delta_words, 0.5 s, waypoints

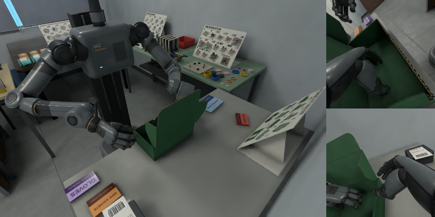R -148 509 482, 79 50 36, 43 -3 -90, 35, tips 16 21 124, 26 73 125, 6 72 125, -15 73 121. L 15 631 618, 6 100 6, 71 -9 70, 72, tips 16 -4 123, 27 -89 125, 6 -97 126, -16 -89 121. Base. Camera 1458, -2 62 78, 100 4 0

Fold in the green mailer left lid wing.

R left 11 down 5 away 6 tipnear 3 ccw 6 tipleft 4 open 22t500487500i501512500m500513500r499513500 L right 2 up 41 away 7 tipnear 2 cw 1 tipleft 2 close 22t500488500i499512500m500511498r501513500 B500500500
